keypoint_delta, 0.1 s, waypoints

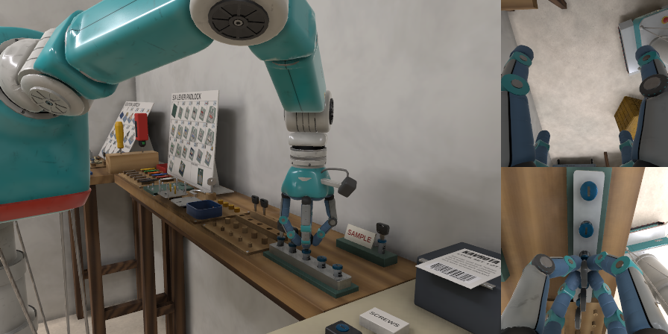R 94 241 662, 0 100 1, -98 0 18, 12, tips 0 -13 122, 12 0 123, 0 12 123, -13 0 123. L -712 58 1272, 0 100 0, 96 0 -26, 126, tips 0 73 123, 73 0 123, 0 -73 123, -73 0 123. Base. Camera 294, 0 18 98, 100 0 0

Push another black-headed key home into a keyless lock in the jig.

R499500500508500500495500502t500497500i504500500m500505500r495500500 L500499500500501498500501501t500500500i500500499 B500500500
